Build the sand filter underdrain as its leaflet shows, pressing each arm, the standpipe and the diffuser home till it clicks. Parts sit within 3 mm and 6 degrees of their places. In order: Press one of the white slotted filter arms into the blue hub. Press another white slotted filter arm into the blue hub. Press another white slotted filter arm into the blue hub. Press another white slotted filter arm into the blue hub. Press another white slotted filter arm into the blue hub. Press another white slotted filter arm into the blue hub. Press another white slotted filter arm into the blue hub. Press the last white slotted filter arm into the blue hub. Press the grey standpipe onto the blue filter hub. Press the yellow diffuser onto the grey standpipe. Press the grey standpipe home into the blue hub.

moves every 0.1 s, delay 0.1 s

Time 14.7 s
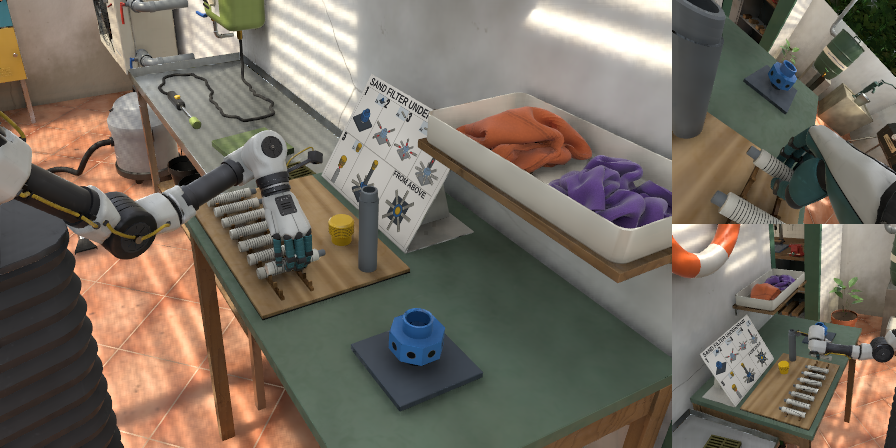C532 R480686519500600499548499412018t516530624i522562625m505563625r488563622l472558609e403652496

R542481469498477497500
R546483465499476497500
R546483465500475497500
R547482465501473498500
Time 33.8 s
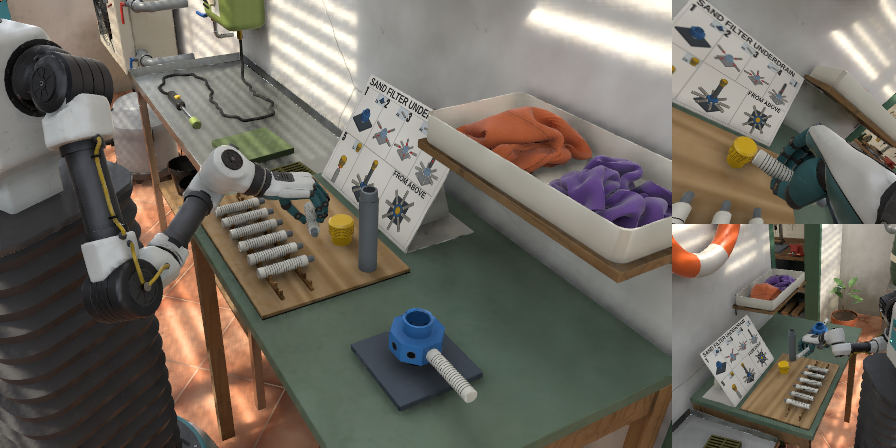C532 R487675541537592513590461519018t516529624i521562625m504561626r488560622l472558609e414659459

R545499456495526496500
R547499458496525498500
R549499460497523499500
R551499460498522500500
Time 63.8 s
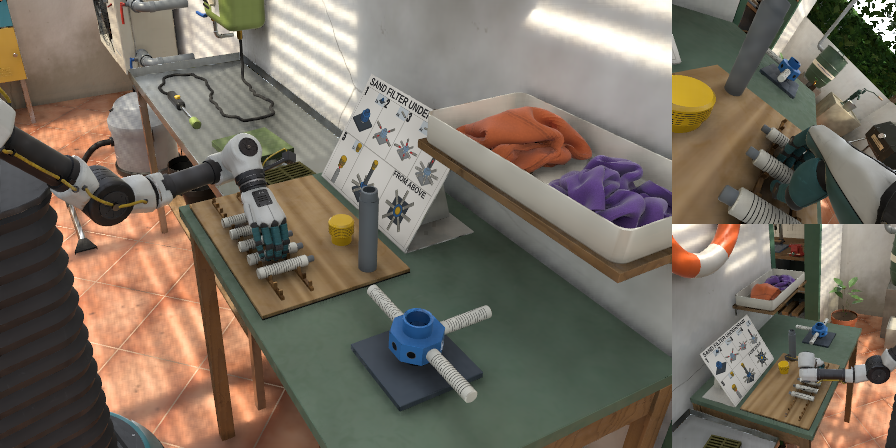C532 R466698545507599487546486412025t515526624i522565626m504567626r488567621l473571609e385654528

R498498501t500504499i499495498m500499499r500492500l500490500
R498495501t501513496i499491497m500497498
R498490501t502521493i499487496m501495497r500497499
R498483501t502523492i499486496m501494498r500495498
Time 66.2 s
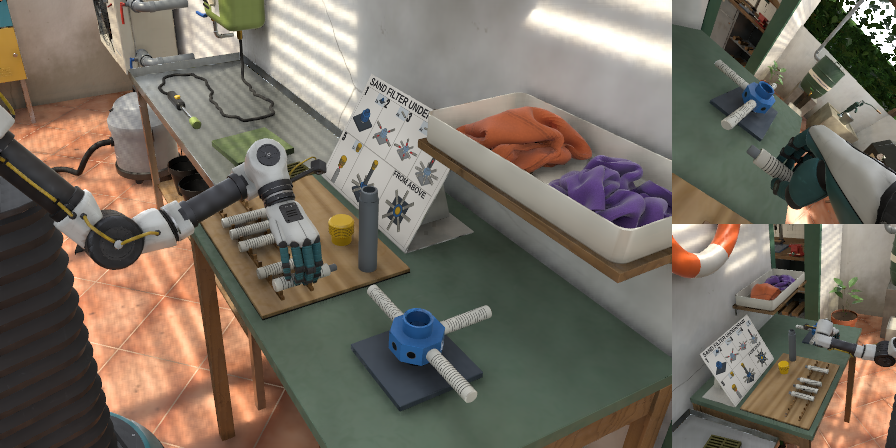C532 R486680495506598483549483414019t515529624i521563626m504563625r488561622l472558609e399657493

R522502446498498500500
R523503446
R523505446498499499500
R523506447
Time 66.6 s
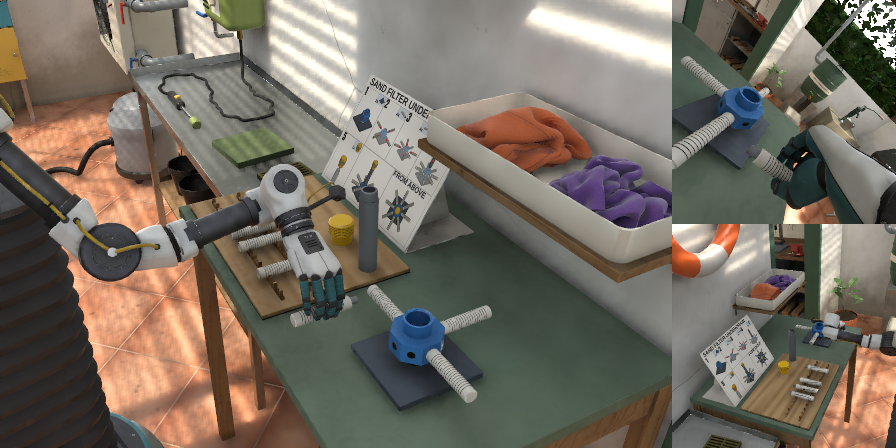C532 R495682473506598482550481416019t515529624i521563626m504563625r488561622l472558609e404652477

R523509453499499499500
R522511463499499500500
R518513477498499500500
R511513492
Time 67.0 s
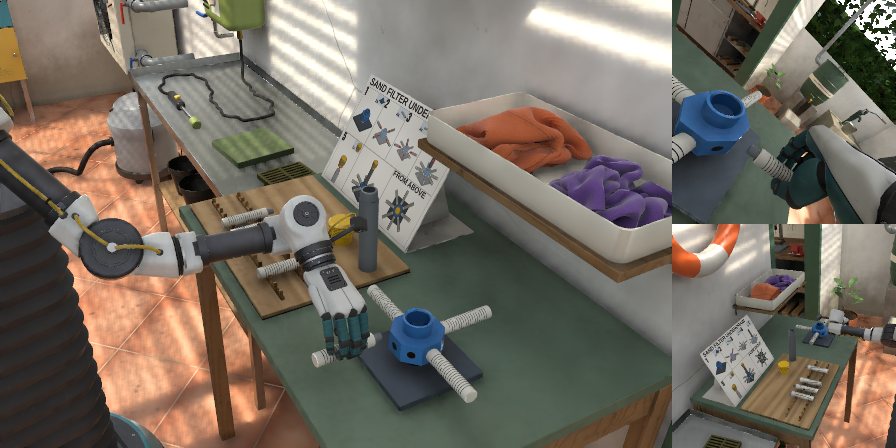C532 R505687454506598480551480417019t515529624i521563626m504563625r488561622l472558609e408646470

R505510501
R501504503500499499500
hold
hold
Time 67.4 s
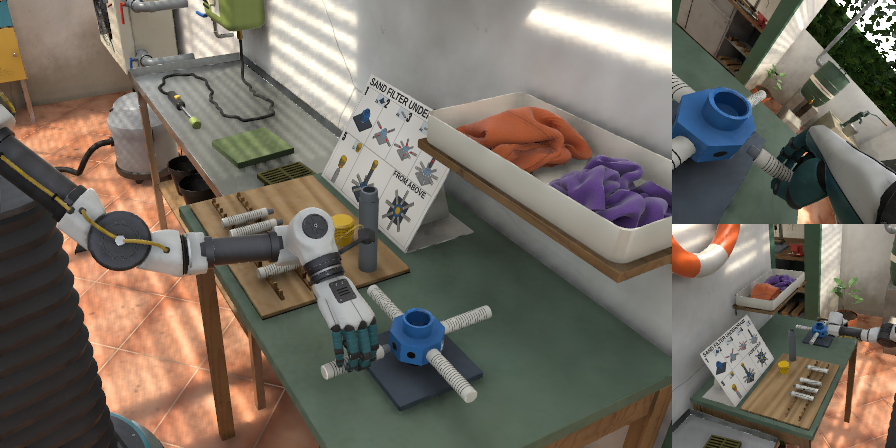C532 R507691453507598480552479417019t515529624i521563626m504563625r488561622l472558609e410645473

hold
Rt498522492i499486495r500496498
hold
hold
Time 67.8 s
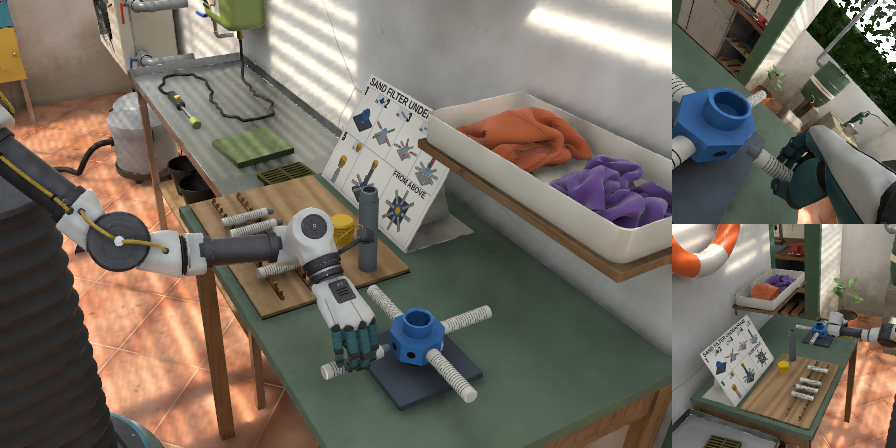C532 R507691453507598480552479417019t515529624i521563626m504563625r488562622l472558609e410645473

R501499502500502500500
R503499504500503499500
R504498505
R502498504500501500500
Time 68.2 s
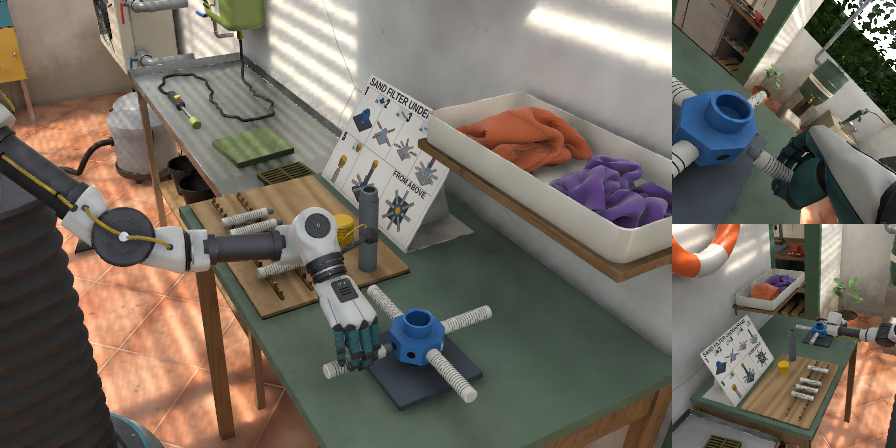C532 R509691454507598480550479416019t514529624i521562626m504563625r487562621l472558609e411644476

R501497503
R501497502
R501497501
R501498502t500522493i500487496
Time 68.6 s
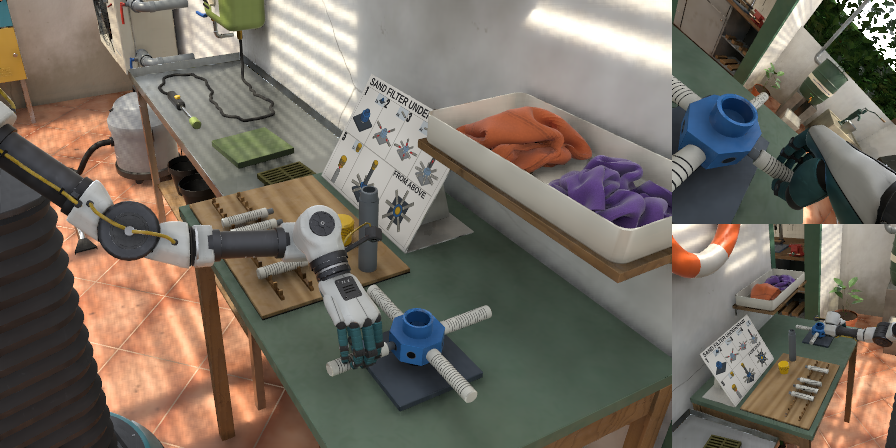C532 R510691455507598480549479416019t514529624i521562626m504563625r487562622l472558609e413643479

hold
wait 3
Rt502522492m500495498
hold
hold
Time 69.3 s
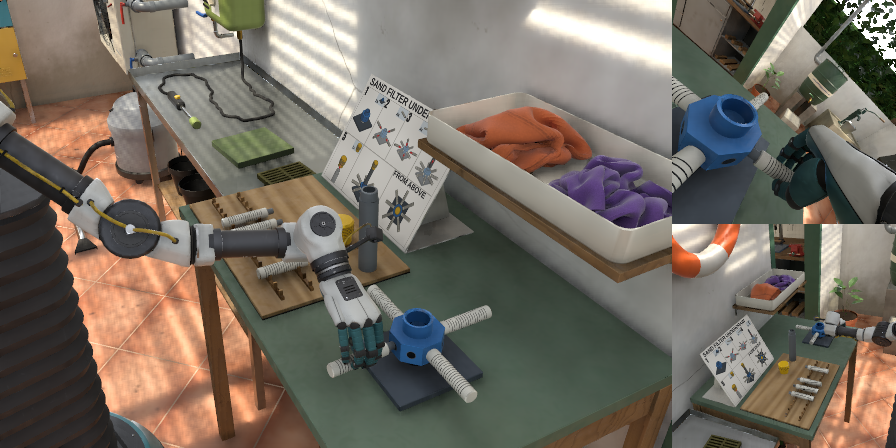C532 R510691455506598479549479416019t513529624i521562626m504563625r487562622l472558609e414642479

R496498500
R493498498
R493498498
hold
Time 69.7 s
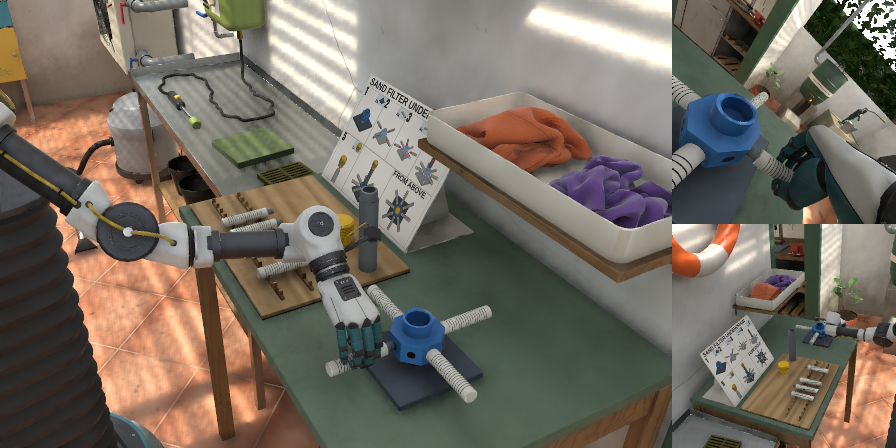C532 R509691455507598480550479416019t514529624i522562626m503563625r487562621l472558609e412643478

hold
hold
hold
hold
R499498498500501499500
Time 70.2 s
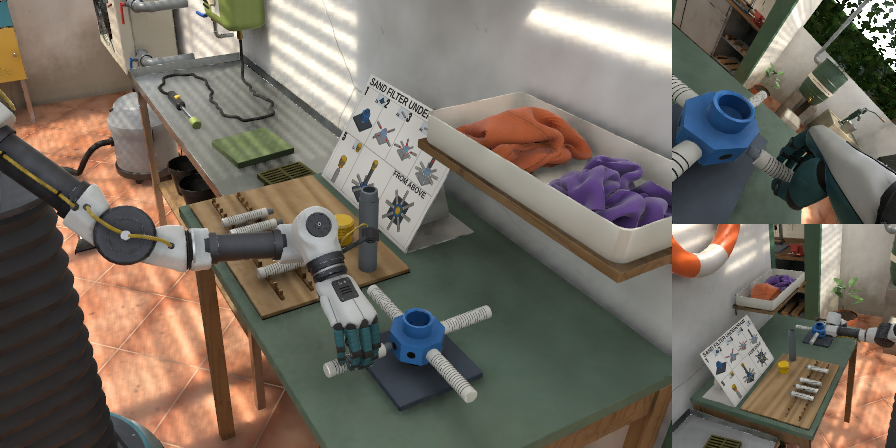C532 R509691455507598480550479416019t514529624i522562626m503563625r487562621l472558609e412644477

R499498498501502499500
R501498499501502499500
R502498501
R502498502
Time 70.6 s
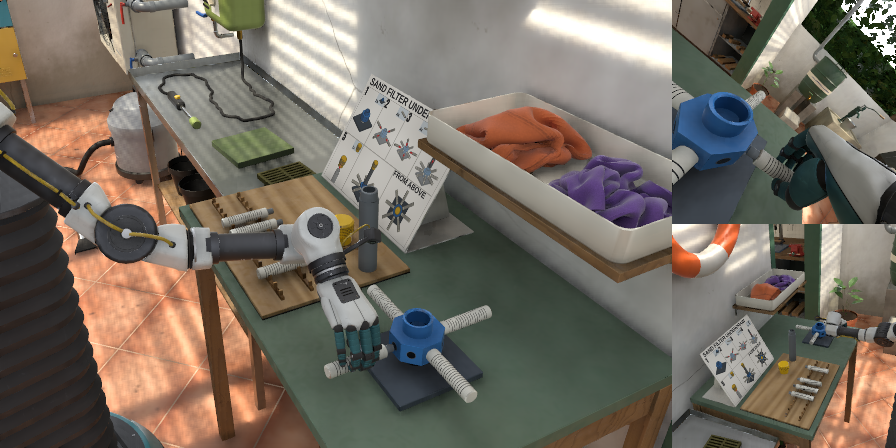C532 R509691454507598480548479414019t514529624i522562626m503563625r487562621l472558609e412643477

R501497502
R501497502
R501497502
R500498502
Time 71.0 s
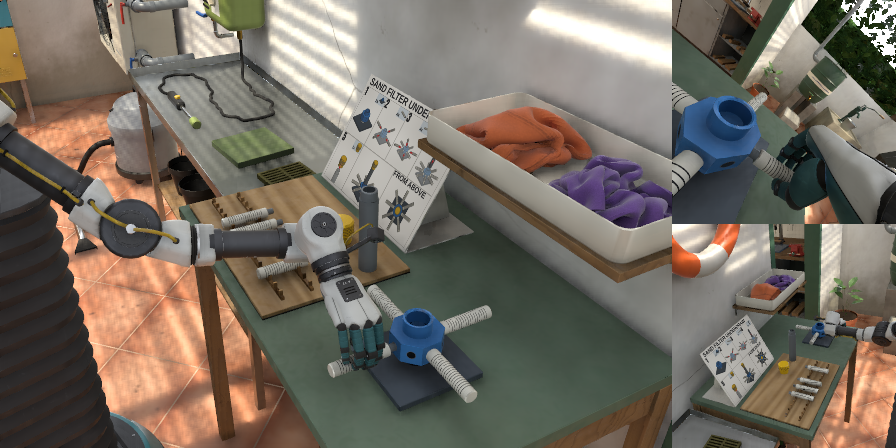C532 R511691455507598480548479414019t514529624i522562626m503563625r487562621l472558609e414642479

R499498501t502522493
hold
hold
hold
R500497502
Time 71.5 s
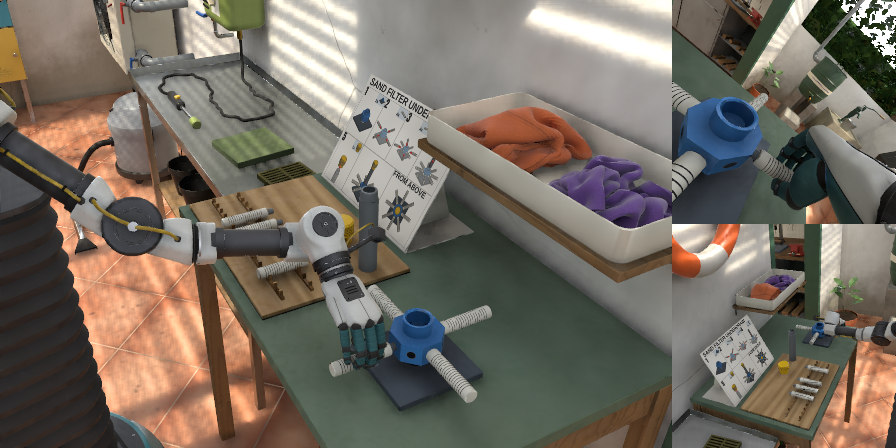C532 R511691455507598480548479415019t515529624i522562626m503563625r487562621l472558609e414642480

R503497504
R504497505
R504498504
R504498503
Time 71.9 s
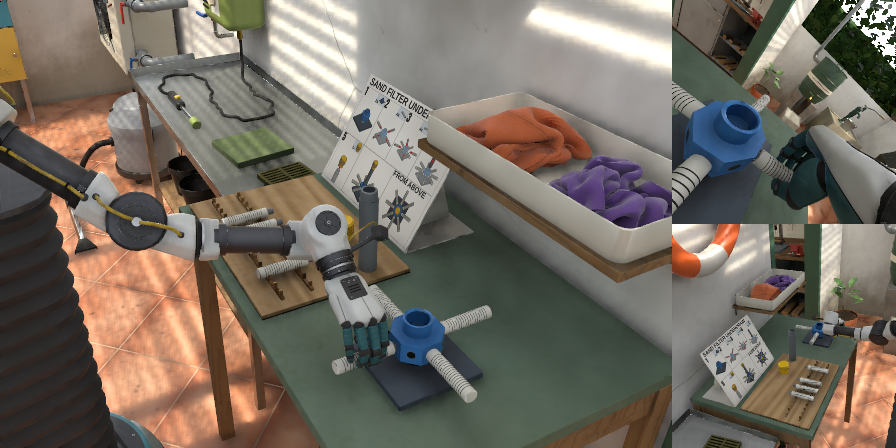C532 R513691456507598480548479414019t515529624i522562626m503563625r487562621l472558609e416640483

R504497502
R502497502
hold
R499497500
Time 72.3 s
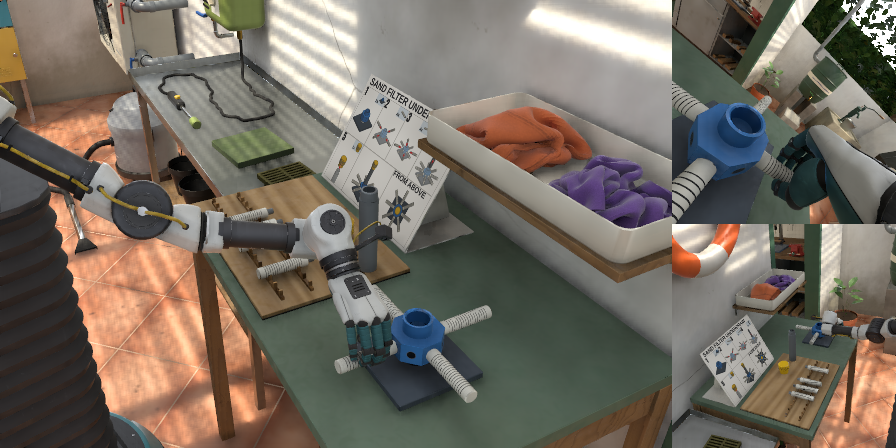C532 R514691457507598480547479414019t514529624i522562626m503562625r487562621l472558609e418637486

R496497499
R495497499
R496497500499500500500
R497497500
